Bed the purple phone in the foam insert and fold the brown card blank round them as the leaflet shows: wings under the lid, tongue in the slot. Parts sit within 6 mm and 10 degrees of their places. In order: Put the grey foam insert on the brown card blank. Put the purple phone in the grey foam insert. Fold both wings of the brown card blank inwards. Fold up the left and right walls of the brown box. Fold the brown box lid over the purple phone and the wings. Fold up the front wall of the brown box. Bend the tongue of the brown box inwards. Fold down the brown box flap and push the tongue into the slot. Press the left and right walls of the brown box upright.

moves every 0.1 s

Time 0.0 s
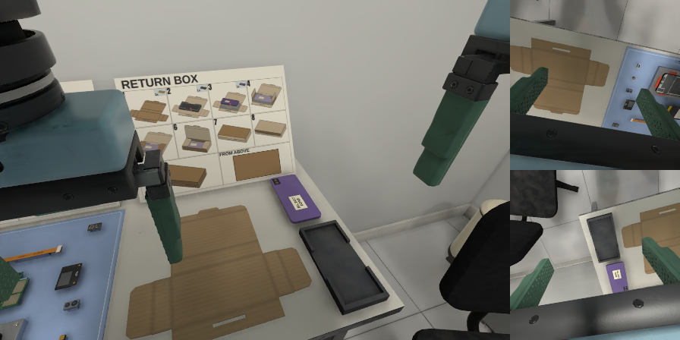C537 R548532294499600500403499477110e614485255 L467544278501600501403501476110e398526269

hold
B495502500
B484505498
B473509497
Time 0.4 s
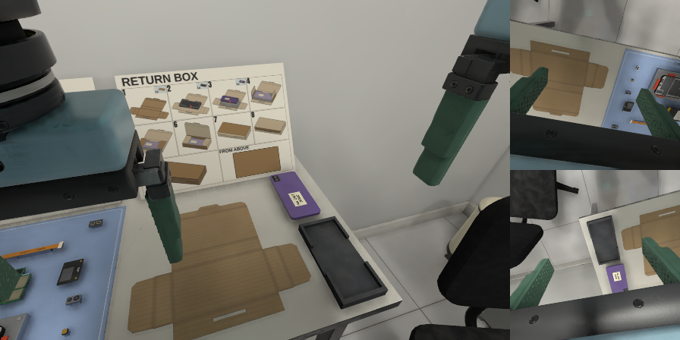C537 R548532294499600500403499477110e614485255 L467544278501600500403501476110e398525269

B469510497
B478508498
hold
hold
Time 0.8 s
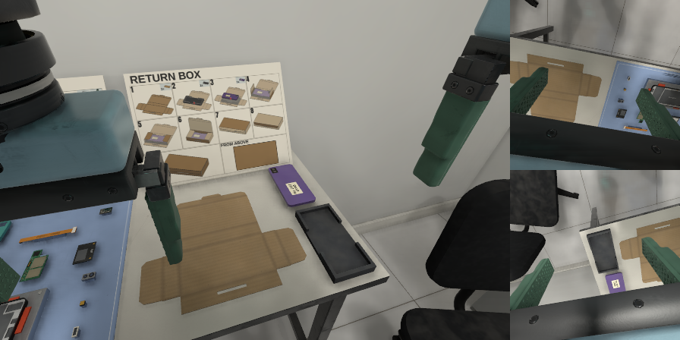C537 R548532294499600501403499477110e614486255 L467544278501600501403501476110e399526270

hold
hold
hold
hold
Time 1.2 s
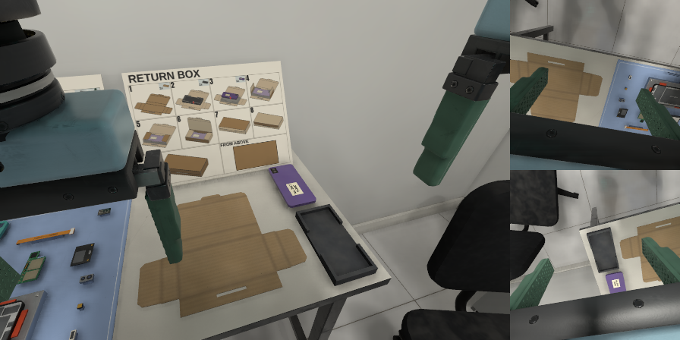C537 R548532294499600501403499477110e614486255 L467544278501600501403501476110e398526270

hold
hold
R501500500
R502499501500501501500
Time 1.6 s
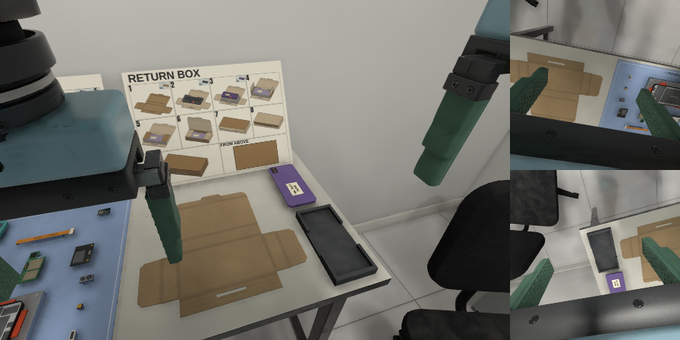C537 R549532295499600500403499477110e614486255 L467544278501600501403501476110e398526269

R505498503501502501500
R509498505502503502500e507504494
R512497506502504503500e509505491
R514497507502504503500e511507491
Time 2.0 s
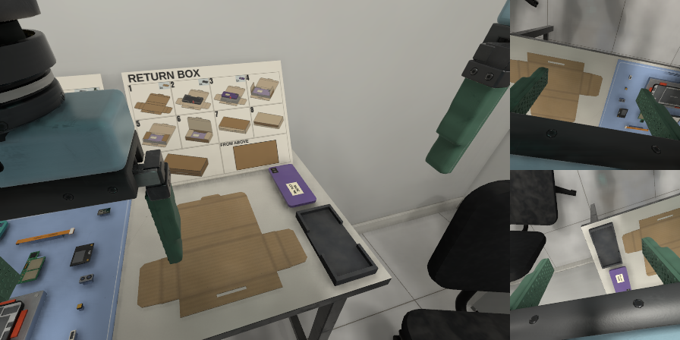C537 R552531296496600502402497481110e617487252 L467544278501600500403501476110e398526269

R517497508502505504500e513509491
R519497509503506505500e515511489
R522497510503506506500e517514488
R525499511503507506500e518517488
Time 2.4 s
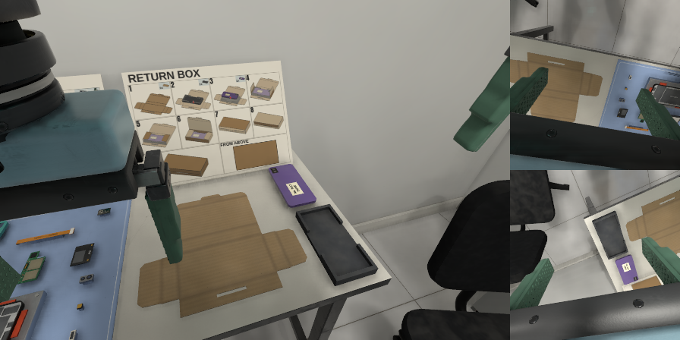C537 R562530301488599508401489490110e624492248 L467544278501600501403501476110e398526269

R526500511503507506500e518519489
R527502511503507507500e519522489
R527504511502507508500e519524490
R527507512502506509500e518527492
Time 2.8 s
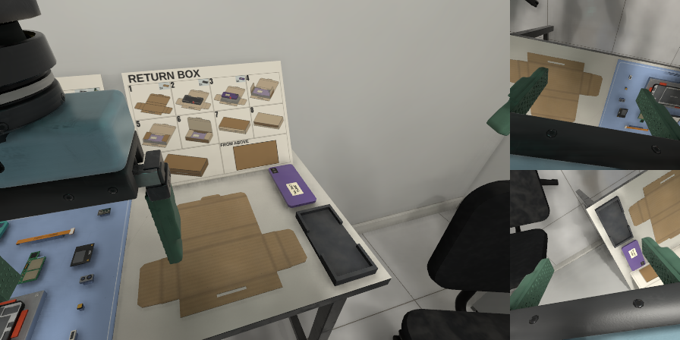C537 R572531305479597513402479498110e632502243 L467544278501600501403501476110e398526269

R526510512502505509500e517530494
R524513513501505509500e516532497
R521517514500505509500e514533500
R517521514499504509500e512535504
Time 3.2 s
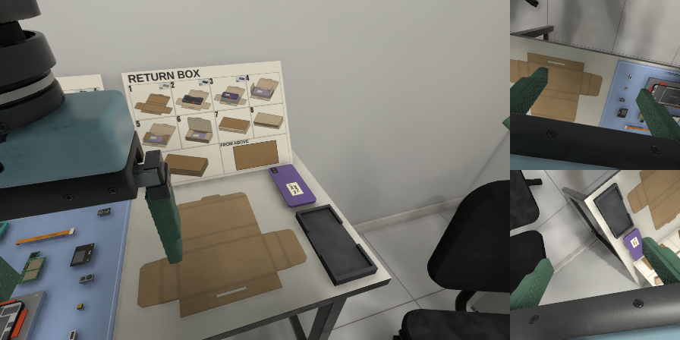C537 R583536310466593516406465505110e639516242 L467544278501600501403501476110e398526269

R512524515499503508500e510537508
R507527516498502508500e506536514
R501529517496500507500e503535518
R494530518496499506500e500533522
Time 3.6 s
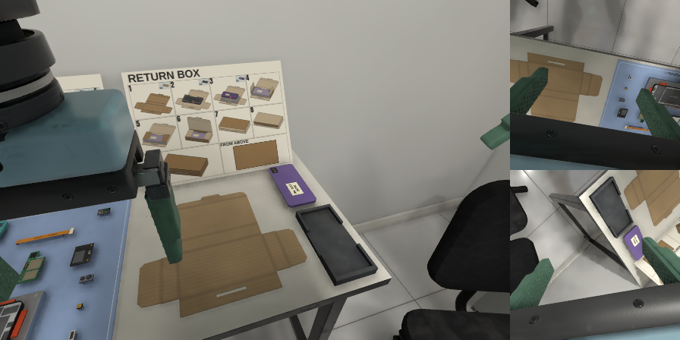C537 R586549318454588513412453509110e642532247 L467544278501600501403501476110e398526269

R488531518496498505500e498532526
R482529518496496504500e493530528
R477527517496495503500e490525530 Le500500499
R473526517497494501500e488521531
